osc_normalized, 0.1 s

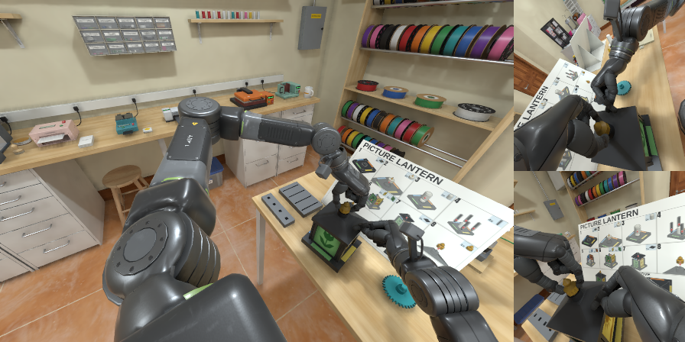R 459 195 1014, -9 82 -56, 99 12 1, 0, tips 9 58 116, 20 33 118, 6 48 67, -10 43 56, -22 42 51. L 453 247 1054, 1 1 -100, -57 82 1, 11, tips 16 -30 124, 15 -67 125, 7 -45 62, -10 -42 56, -22 -41 51. Base. Head 57 38. Camera 38 73 1476, 42 66 -62, 84 -54 0

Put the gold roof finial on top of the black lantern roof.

[0.000, 0.000, 0.000, 0.000, 0.000, 0.000, 1.00, 0.000, 0.000, 0.000, 0.000, 0.000, 0.000, 0.000, 0.000, 0.000, 0.000, 0.000, 0.000, 0.000, 0.000, 0.000, -0.003, 0.004, 0.001, 0.006, -0.005, -0.282, 1.00, 0.000, 0.000, 0.000, 0.000, 0.000, 0.000, 0.000, 0.000, 0.000, 0.000, 0.000, 0.000, 0.000, 0.000, 0.000, 0.000, 0.000, 0.000, 0.000, 0.000]
